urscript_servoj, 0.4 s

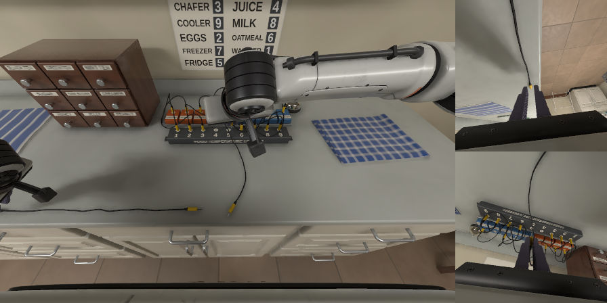R joints 99 20 -92 114 58 -87 86, 513 -12 152, 65 6 -76, -15 99 -5, 9. L joints 117 92 -133 126 43 -105 -55, 306 582 50, -1 71 -71, -100 -2 0, 17. Torso joints 400. Base. Head 0 50. Camera 147 0 450, 64 0 -77, 0 -100 0
servoj([1.7350, 0.3499, -1.6069, 1.9893, 1.0083, -1.5183, 1.4969]) # right
rq_move(238) # right
servoj([2.0409, 1.6104, -2.3144, 2.1981, 0.7591, -1.8356, -0.9614]) # left
rq_move(222) # left
set_torso([0.400])
set_base([0.000, 0.000, 0.0000])
set_head([-0.0013, 0.8728])

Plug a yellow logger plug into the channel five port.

servoj([1.6485, 0.3192, -1.6843, 1.7909, 0.8390, -1.3543, 1.5029]) # right
rq_move(255) # right
servoj([2.0399, 1.6109, -2.3155, 2.1978, 0.7581, -1.8339, -0.9609]) # left
set_base([0.000, 0.000, -0.0001])
